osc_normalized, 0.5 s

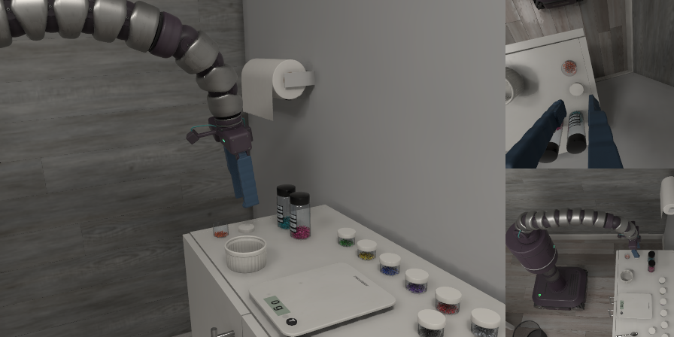R 763 15 91, 17 12 -98, 5 99 13, 53. Camera 367 -1017 459, 37 89 -27, 92 -39 -5

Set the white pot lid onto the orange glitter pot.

[0.002, -0.012, -0.006, -0.003, 0.001, -0.003, 0.09]
